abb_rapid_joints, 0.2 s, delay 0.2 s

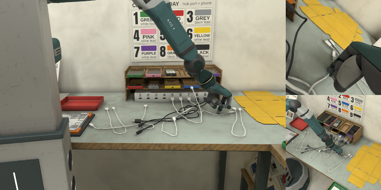R joints 89 74 71 -2 10, 93 -688 833, 10 -1 -99, -12 -99 0, 0, tips 21 44 80, 18 48 125, 6 44 74. Torso joints 766. Base. Camera -742 -263 1178, 95 -14 -29, -15 -99 -3
MoveAbsJ [89.0,73.9,70.9,-2.3,10.0], vmax, fine, tool0;
g_MoveTo 0.0;
Set_thumb [20.6,43.8,80.3];
Set_index [17.7,47.7,124.5];
Set_middle [6.1,43.7,74.2];
Set_torso [766.1];
Set_base [0.0,0.0,0.0];

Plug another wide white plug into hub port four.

MoveAbsJ [91.3,72.7,74.0,-4.2,9.9], vmax, fine, tool0;
Set_thumb [20.6,43.9,80.1];
Set_index [16.9,47.9,124.9];
Set_middle [6.1,43.9,73.9];
